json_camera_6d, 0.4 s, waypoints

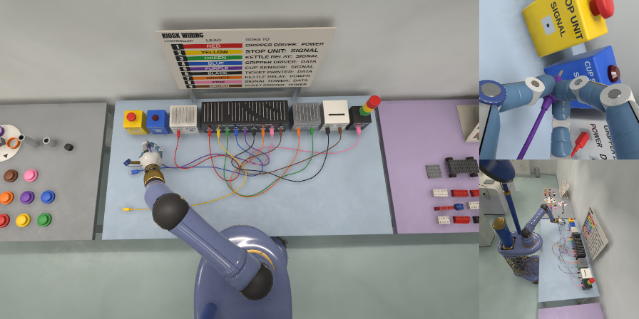R -391 -62 1227, -33 -66 68, 72 -64 -28, 3, tips 0 -12 143, 2 1 140, -10 8 144. Base. Camera 1264, 0 -26 -97
{"arm": {"position": [-0.391, -0.062, 1.227], "rotation": [-0.614, -0.397, -0.682, 0.719, -0.637, -0.277], "gripper": 0.003, "thumb": [0.000, -0.012, 0.143], "index": [0.002, 0.001, 0.140], "middle": [-0.010, 0.008, 0.144]}, "base": [0.000, 0.000, 0.000]}

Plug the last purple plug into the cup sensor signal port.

{"arm": {"position": [-0.366, -0.072, 1.263], "rotation": [-0.487, -0.580, -0.653, 0.873, -0.325, -0.363], "gripper": 0.000, "thumb": [-0.001, 0.003, 0.136], "index": [-0.004, -0.004, 0.135], "middle": [0.006, -0.010, 0.130]}, "base": [0.000, 0.000, 0.000]}
